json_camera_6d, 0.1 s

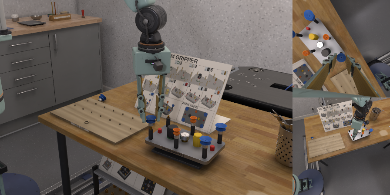R 16 60 1194, 0 93 38, -99 6 -15, 38. Base. Camera 650, 0 -93 -37
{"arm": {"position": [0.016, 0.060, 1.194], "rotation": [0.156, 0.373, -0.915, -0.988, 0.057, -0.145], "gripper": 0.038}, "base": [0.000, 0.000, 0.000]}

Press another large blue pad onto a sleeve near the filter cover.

{"arm": {"position": [0.017, 0.062, 1.195], "rotation": [0.156, 0.370, -0.916, -0.988, 0.052, -0.147], "gripper": 0.029}, "base": [0.000, 0.000, 0.000]}
